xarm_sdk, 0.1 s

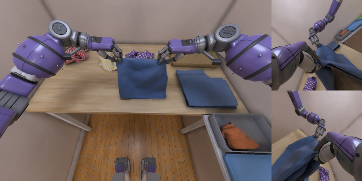R 508 -125 1006, 16 47 -87, 4 88 48, 2, tips 15 38 123, 23 55 125, 6 55 125, -10 43 56. L 522 83 1006, 12 -48 -87, 4 87 -48, 0, tips 17 -38 123, 24 -52 125, 5 -51 125, -10 -43 55. Base. Head 0 57. Camera 151 0 1314, 54 0 -84, 0 -100 0
right.set_servo_cartesian([508.0, -124.6, 1005.9, 151.0, 7.0, 173.7])
right.set_gripper_position(15)
right.move_thumb(15.2, 38.3, 123.1)
right.move_index(23.0, 55.2, 125.3)
right.move_middle(6.0, 54.8, 124.5)
right.move_ring(-10.0, 42.8, 55.7)
left.set_servo_cartesian([522.3, 83.1, 1005.8, -150.9, 7.1, -178.9])
left.set_gripper_position(0)
left.move_thumb(16.6, -37.5, 123.3)
left.move_index(23.8, -52.2, 125.5)
left.move_middle(5.4, -51.1, 124.7)
left.move_ring(-10.1, -43.1, 55.4)
base.move(0.0, 0.0, 0.0)
head.move(0.0, 57.2)

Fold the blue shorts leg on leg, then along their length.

right.set_servo_cartesian([528.7, -127.7, 1024.5, 150.3, 8.5, 173.1])
right.set_gripper_position(0)
right.move_thumb(17.3, 56.8, 115.1)
right.move_index(20.9, 43.8, 120.6)
right.move_middle(5.7, 46.5, 119.9)
right.move_ring(-10.0, 42.0, 56.4)
left.set_servo_cartesian([540.6, 81.4, 1024.8, -150.4, 8.6, -177.3])
left.move_thumb(18.1, -57.0, 114.8)
left.move_index(20.6, -41.1, 120.8)
left.move_middle(5.1, -41.6, 119.5)
left.move_ring(-10.1, -42.3, 56.1)
